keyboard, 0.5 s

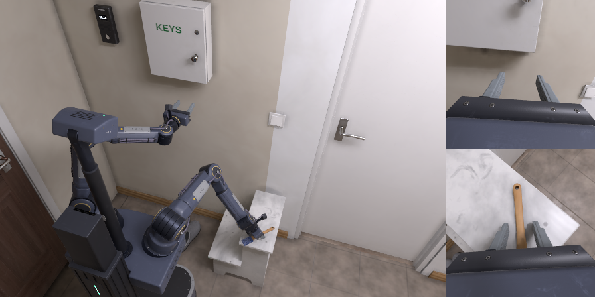R 204 1637 1031, 44 87 24, 48 0 -88, 45. L -177 929 1270, 31 0 95, 95 0 -31, 60. Camera 2156, 0 69 72, 100 0 0

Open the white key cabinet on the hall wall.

R> f4 x40
